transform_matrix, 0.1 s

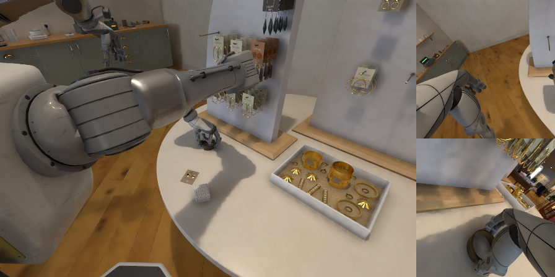R 577 -346 20, 0 0 -100, -23 -97 0, 59, tips 13 14 134, 25 91 136, 7 89 135, -11 43 65. L 597 -15 392, 0 0 -100, -100 0 0, 104, tips 9 10 133, 25 -112 135, 6 -113 135, -11 -113 131. Camera -167 -401 584, 81 6 -59, 4 -100 -4
right matrix: 0.974 -0.226 0.001 0.577 -0.226 -0.974 0.000 -0.346 0.001 -0.001 -1.000 0.020; gripper: 0.059; thumb: 0.013 0.014 0.134; index: 0.025 0.091 0.136; middle: 0.007 0.089 0.135; ring: -0.011 0.043 0.065
left matrix: 0.000 -1.000 -0.002 0.597 -1.000 0.000 0.002 -0.015 -0.002 0.002 -1.000 0.392; gripper: 0.104; thumb: 0.009 0.010 0.133; index: 0.025 -0.112 0.135; middle: 0.006 -0.113 0.135; ring: -0.011 -0.113 0.131

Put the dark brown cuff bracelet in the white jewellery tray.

right matrix: 0.974 -0.226 0.001 0.577 -0.226 -0.974 0.001 -0.345 0.001 -0.001 -1.000 0.025; gripper: 0.045; thumb: 0.013 0.025 0.133; index: 0.025 0.089 0.136; middle: 0.007 0.080 0.134; ring: -0.011 0.045 0.062
left matrix: 0.000 -1.000 -0.001 0.597 -1.000 0.000 0.001 -0.015 -0.001 0.001 -1.000 0.392
